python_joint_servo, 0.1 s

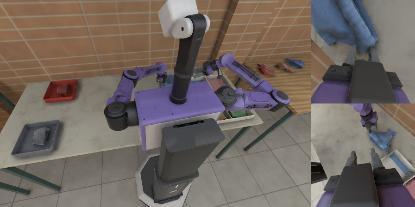R joints 114 107 73 131 -42 -71 -22, 411 -286 1048, 37 65 -67, 87 -49 0, 44. L joints 84 -10 69 45 -67 -64 -63, 601 -117 828, 22 -20 -95, -65 70 -30, 39. Torso joints 754. Base. Camera -306 190 1667, 63 -17 -76, -23 -97 3
right.servo_j([1.986, 1.864, 1.271, 2.281, -0.734, -1.235, -0.385])
right.gripper.move(0.044)
left.servo_j([1.464, -0.174, 1.201, 0.791, -1.165, -1.116, -1.098])
left.gripper.move(0.039)
torso.move(0.754)
base.move(0.000, 0.000, 0.000)

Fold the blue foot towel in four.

right.servo_j([1.986, 1.864, 1.271, 2.280, -0.733, -1.235, -0.386])
left.servo_j([1.446, -0.196, 1.195, 0.748, -1.165, -1.112, -1.112])
